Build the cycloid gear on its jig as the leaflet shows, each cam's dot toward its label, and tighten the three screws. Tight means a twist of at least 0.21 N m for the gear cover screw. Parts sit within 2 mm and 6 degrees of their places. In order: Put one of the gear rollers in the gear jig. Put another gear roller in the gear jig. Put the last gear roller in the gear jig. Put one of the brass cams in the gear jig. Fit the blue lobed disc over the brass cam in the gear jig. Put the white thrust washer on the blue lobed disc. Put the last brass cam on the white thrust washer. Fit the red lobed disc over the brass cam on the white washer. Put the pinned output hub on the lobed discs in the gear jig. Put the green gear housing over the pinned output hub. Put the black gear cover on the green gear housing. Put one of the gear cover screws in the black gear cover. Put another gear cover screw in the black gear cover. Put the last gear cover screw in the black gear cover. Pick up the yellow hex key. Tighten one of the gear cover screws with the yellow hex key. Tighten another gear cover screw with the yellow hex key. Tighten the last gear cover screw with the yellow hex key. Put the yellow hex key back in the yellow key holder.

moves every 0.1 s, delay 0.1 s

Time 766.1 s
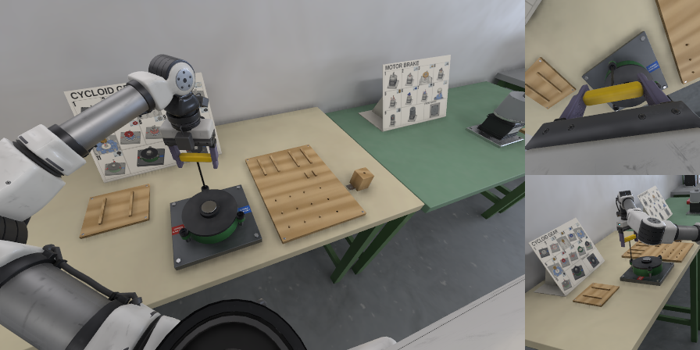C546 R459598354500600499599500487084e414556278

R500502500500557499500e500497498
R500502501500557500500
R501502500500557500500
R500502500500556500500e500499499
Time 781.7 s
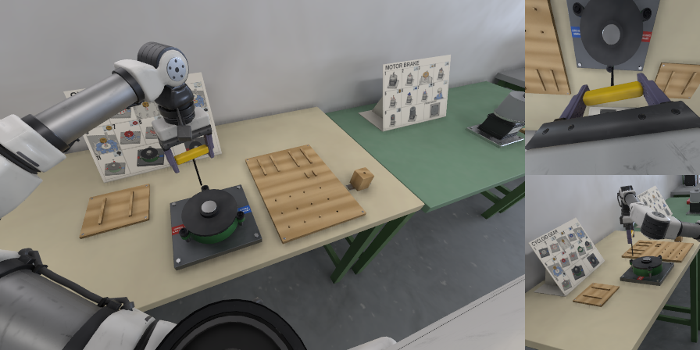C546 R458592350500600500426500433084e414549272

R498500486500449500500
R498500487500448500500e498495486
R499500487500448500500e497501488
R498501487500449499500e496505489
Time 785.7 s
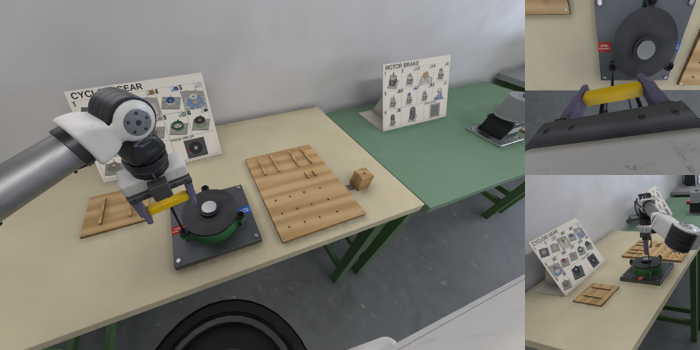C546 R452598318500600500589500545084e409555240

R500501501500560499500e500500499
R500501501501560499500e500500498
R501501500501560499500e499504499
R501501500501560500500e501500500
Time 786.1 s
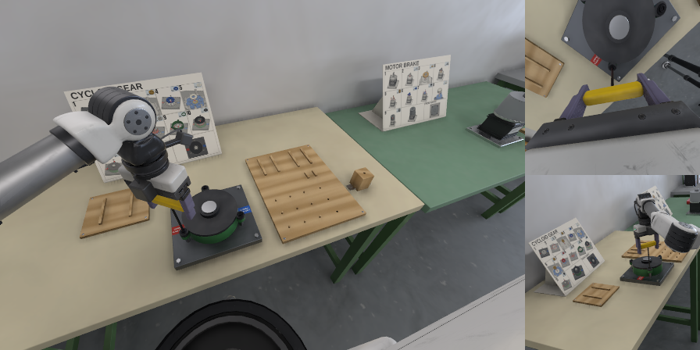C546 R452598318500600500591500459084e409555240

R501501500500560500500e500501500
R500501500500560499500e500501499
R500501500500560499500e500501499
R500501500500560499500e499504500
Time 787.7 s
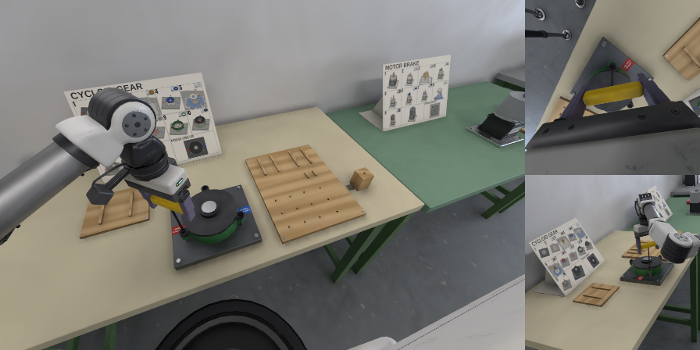C546 R452598318499600500406499535084e407565243

R500497500500493500500
R500494500500483500500
R500494500500466500500e504480493
R500496500500450500500e506473489
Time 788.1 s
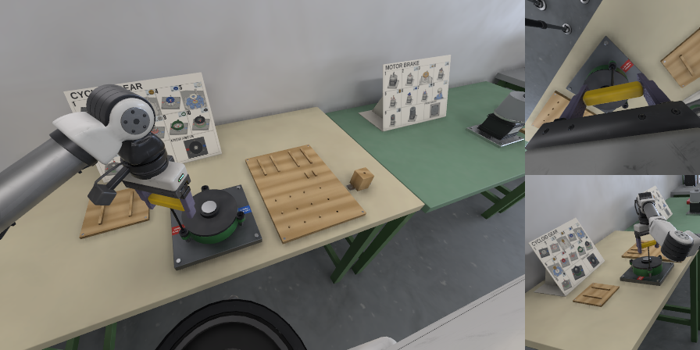C546 R452597318500600500402500518084e407563243

R500498500500442500500e508470488
R501499500501441500500
R501500500501441500500
R500500500500441499500e508481493
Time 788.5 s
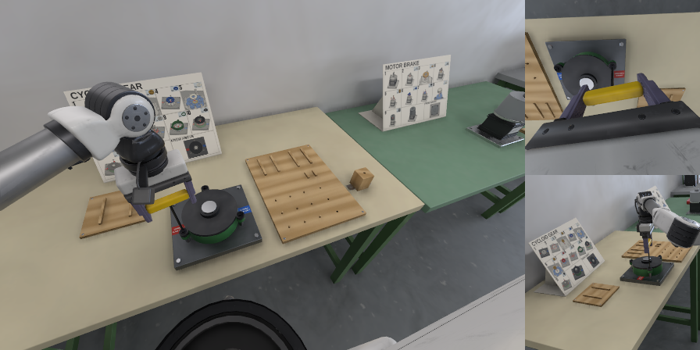C546 R452596318499600500421500439084e410551239

R500500501500441499500e504490497
R500500501500441500500e500499500
R500500500500441500500e500500500
R500500500500441500500e501498499
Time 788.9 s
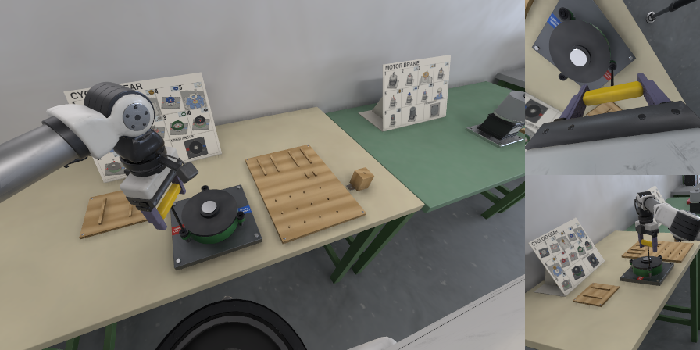C546 R452596318500600500496500400084e412545237

R500499501500441500500e500501501
R500500501500441501500e498504502
R500500500500441501500e500499500
R500500500500441500500e500499499
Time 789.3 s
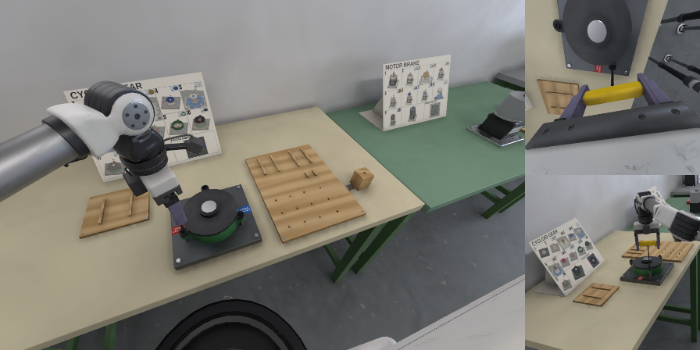C546 R452596318500600500574500432084e412546237

R500500500501441500500e500501499
R499500500500441500500e501499499
R499500500500441500500e500500499
R500499500500441500500e500499500
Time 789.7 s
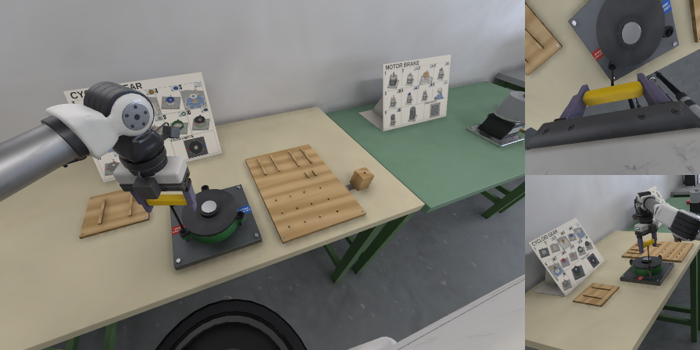C546 R452596318500600500599500513084e413545237

R500500500500441501500e500499500
R500500500500441501500e499502501
R500500500500441500500e501499499
R500500500500441500500e501498499
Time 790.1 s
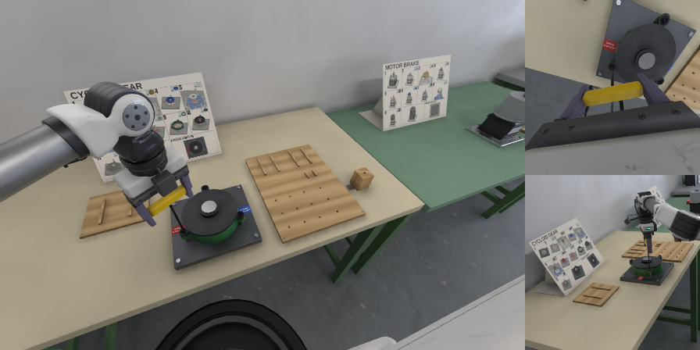C546 R452596318500600500554500584084e412545237

R499501499500441500500e499503500
R500503499500445500500e500500499
R500505500500465500500
R500505500500490500500
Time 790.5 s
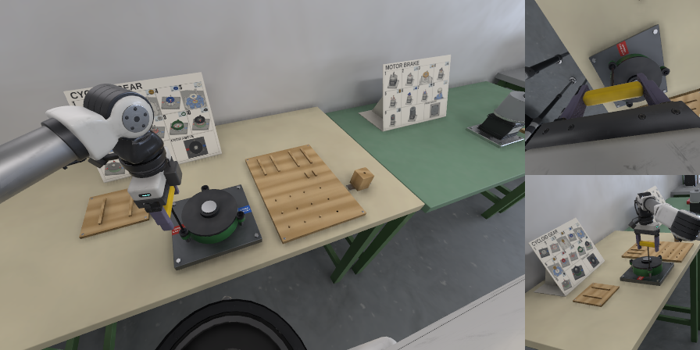C546 R452597318500600500477500597084e413545236

R500504500500520500500
R500502500500544500500
R500501501500554500500e492521507
R500501501500556500500
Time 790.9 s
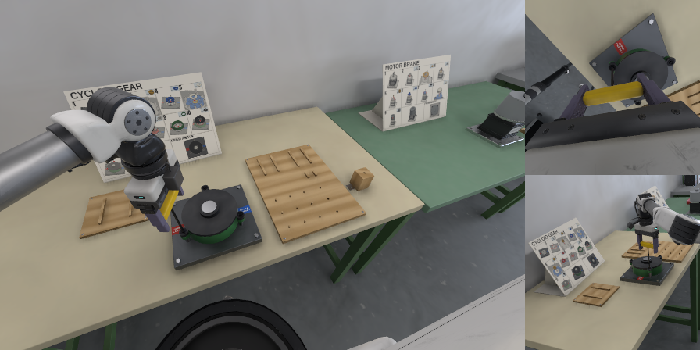C546 R452598318500600500513500599084e411548237

R500501501500557499500e493520506
R500501501501557499500e497510502
R500501501501557499500e498507501
R501501501501556500500e499503500
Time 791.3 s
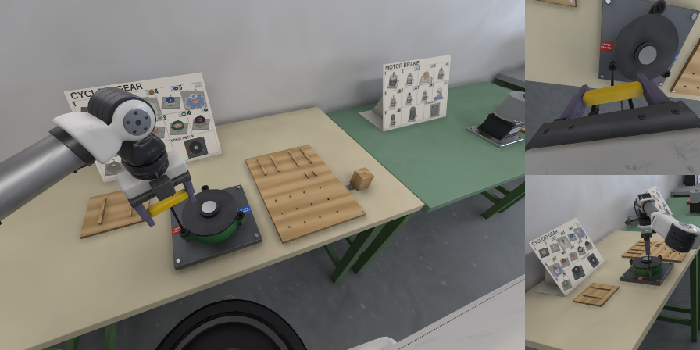C546 R452598318500600500582500557084e409555240

R501501501500556500500e501497500
R501501501500556499500e499502499
R500501500501556499500e500503499
R500501500501556499500e499505499
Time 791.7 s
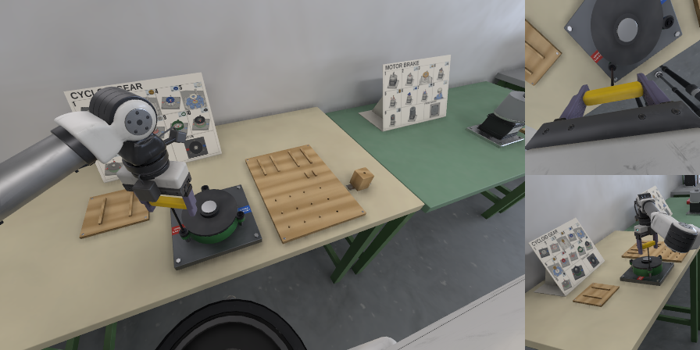C546 R452598318500600499598500479084e409555241

R501501500501556499500e501499498
R501501500500556500500e499503501
R501501500500556500500e500500500
R500501500500556499500e500501499
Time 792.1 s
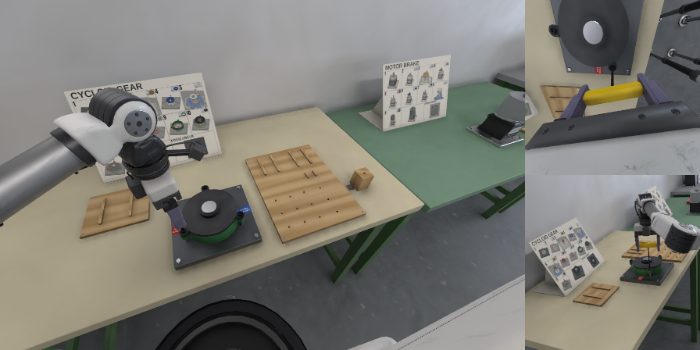C546 R452598318499600500551500414084e409556240

R500501500500556499500e501499499
R501501500500556500500e499504501
R501501500500556500500e499502500
R500501500500556499500e501498499
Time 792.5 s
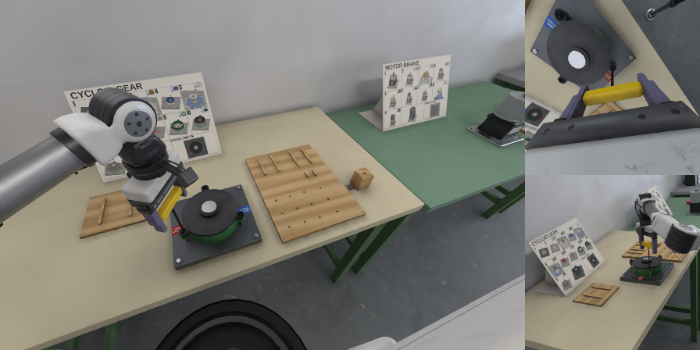C546 R452598318499600500471500404084e409556240

R500501500500556499500e500501499
R500501500500556500500e501498499
R500501500500556500500e499504501
R500501500500556499500
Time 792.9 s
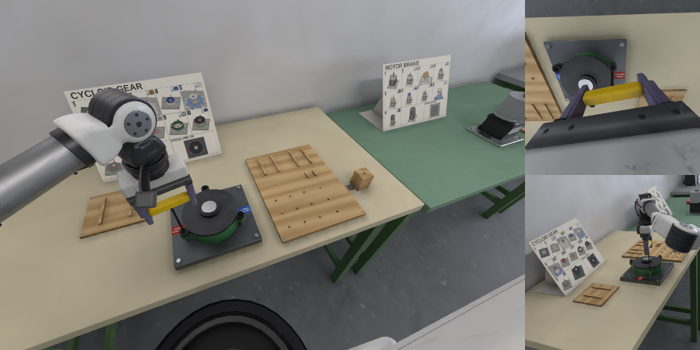C546 R452598318500600500410500456084e409555240

R500501500500556500500
R500501500500552500500e495524509
R500501500500533500500
R500501500500513499500
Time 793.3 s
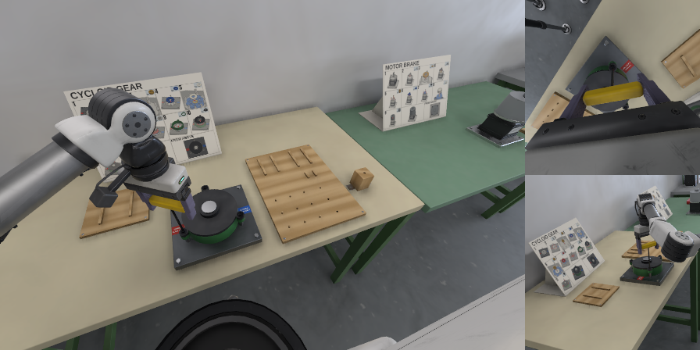C546 R452598318500600500405499531084e407563243

hold
hold
R500497500500492500500
R500494500500483500500e505476492
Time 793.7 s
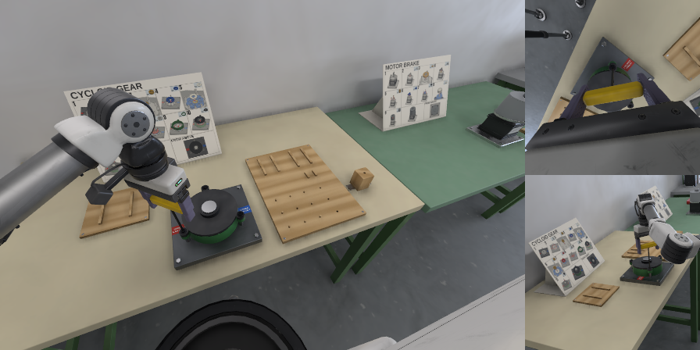C546 R452598318500600500406500535084e407565243

R500494500500468500500e509461486
R501496500500454500500e511462488
R501498500500446500500e508475491
R500499501501443500500
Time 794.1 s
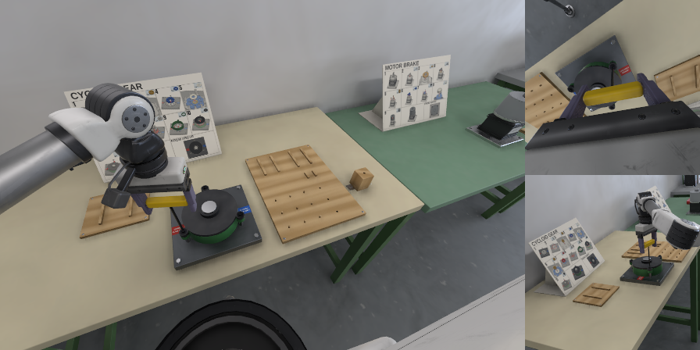C546 R452596318500600500402500482084e410552239

R500500500501441500500e508481493
R500500500500441500500e504490497
R500500500500441500500e501497500
R500500501500441500500e498503500
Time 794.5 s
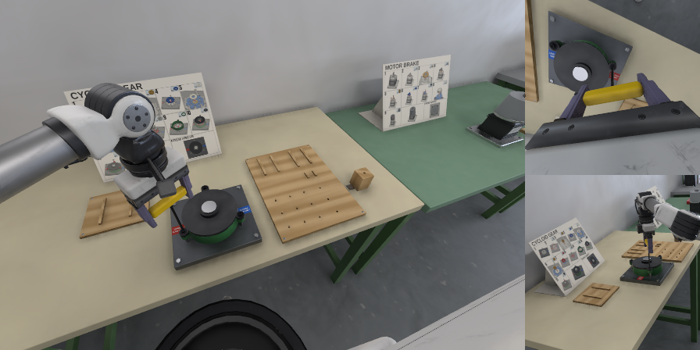C546 R452596318500600500450500414084e412545237

R500500500500441500500e499504503
R501500501500441500500e501498501
R500500501500441500500e500499500
R500499500501441500500e500501499
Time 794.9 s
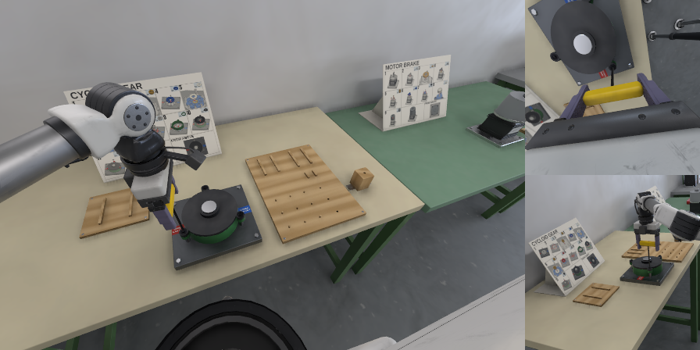C546 R452596318500600500534500406084e412545237

R500499500501441500500e500501499
R500500500500441500500e500500500
R499500500500441500500e501498500
R499500500500441500500e500500500
